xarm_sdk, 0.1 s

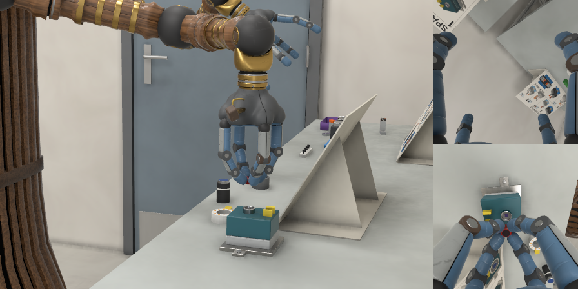R 757 -391 997, 0 0 -100, -62 78 0, 13, tips 0 -16 178, 17 0 178, 0 17 178, -16 0 178. L 707 302 1188, 77 7 -64, -64 -3 -77, 195, tips 0 110 179, 110 0 179, 0 -110 179, -110 0 179. Camera 1080 -1786 1341, -27 94 -19, 96 28 2
right.set_servo_cartesian([757.2, -390.8, 997.4, 179.9, 0.1, -141.7])
right.set_gripper_position(58)
right.move_thumb(0.0, -16.2, 178.2)
right.move_index(17.1, -0.4, 178.0)
right.move_middle(0.4, 16.9, 177.9)
right.move_ring(-16.4, 0.0, 177.6)
left.set_servo_cartesian([707.3, 301.6, 1188.5, -129.7, 1.4, -85.8])
left.set_gripper_position(850)
left.move_thumb(0.0, 109.7, 178.8)
left.move_index(109.8, 0.0, 178.8)
left.move_middle(0.0, -109.8, 178.8)
left.move_ring(-109.8, 0.0, 178.8)

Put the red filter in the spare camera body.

right.set_servo_cartesian([756.6, -391.0, 971.8, 180.0, 0.2, -141.7])
right.set_gripper_position(1)
right.move_thumb(0.0, -7.0, 173.3)
right.move_index(5.1, -0.2, 171.4)
right.move_middle(2.0, 3.1, 170.0)
right.move_ring(-4.8, -0.2, 171.4)
left.set_servo_cartesian([707.2, 301.9, 1188.5, -129.7, 1.4, -85.8])
left.move_thumb(0.0, 109.8, 178.8)
left.move_index(109.9, 0.0, 178.8)
left.move_middle(0.0, -109.9, 178.8)
left.move_ring(-109.9, 0.0, 178.8)
